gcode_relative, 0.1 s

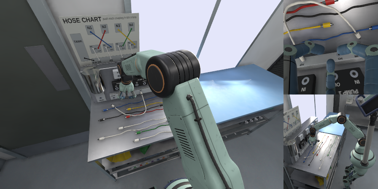R 586 154 146, 13 5 -99, 61 78 12, 28, tips 0 -22 133, 19 11 133, -19 11 133. Base. Head -15 45. Camera 50 189 696, 68 -18 -71, -26 -97 0

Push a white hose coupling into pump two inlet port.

G91 G1 X4.0 Y21.4 Z-10.5 A-0.2 B0.5 C3.0 S28.2
